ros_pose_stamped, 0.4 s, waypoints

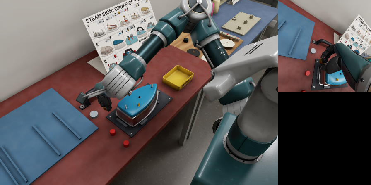R 483 -30 125, 0 0 -100, 90 -44 0, 15, tips 14 30 124, 24 60 125, 6 59 126, -10 42 56, -22 42 51. Base. Camera 113 308 707, 38 -57 -72, -83 -56 0
pose: {position: {x: 0.4834, y: -0.0302, z: 0.1254}, orientation: {x: 0.848, y: 0.531, z: -0.001, w: 0.001}}
gripper: {position: 0.0147}
thumb: {thumb_x: 0.0140, thumb_y: 0.0300, thumb_z: 0.1241}
index: {index_x: 0.0242, index_y: 0.0602, index_z: 0.1252}
middle: {middle_x: 0.0061, middle_y: 0.0592, middle_z: 0.1256}
ring: {ring_x: -0.0098, ring_y: 0.0425, ring_z: 0.0561}
little: {little_x: -0.0220, little_y: 0.0417, little_z: 0.0513}
base: {forward: 0.0000, left: 0.0000, turn_left: 0.000}

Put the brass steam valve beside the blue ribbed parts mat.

pose: {position: {x: 0.5021, y: -0.0191, z: 0.0785}, orientation: {x: 0.776, y: 0.631, z: 0.001, w: 0.001}}
gripper: {position: 0.0001}
thumb: {thumb_x: 0.0148, thumb_y: 0.0413, thumb_z: 0.1212}
index: {index_x: 0.0232, index_y: 0.0549, index_z: 0.1238}
middle: {middle_x: 0.0059, middle_y: 0.0540, middle_z: 0.1234}
ring: {ring_x: -0.0100, ring_y: 0.0423, ring_z: 0.0568}
little: {little_x: -0.0212, little_y: 0.0409, little_z: 0.0519}
